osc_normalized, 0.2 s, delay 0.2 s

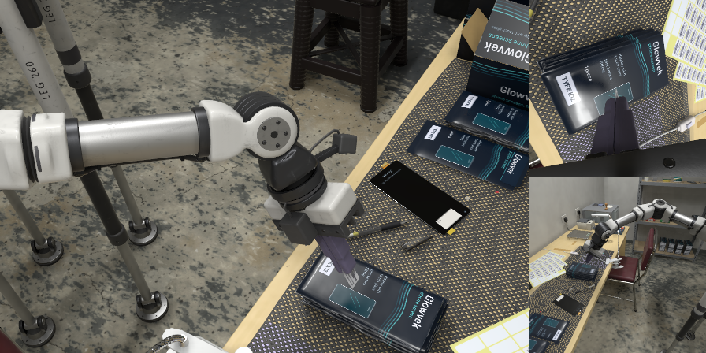R 634 581 862, 33 34 -88, 62 63 47, 0. Camera 1020 449 1492, -66 7 -75, 19 98 -8

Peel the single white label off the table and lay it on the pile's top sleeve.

[0.001, 0.014, -0.051, 0.019, -0.022, 0.028, 0.99]
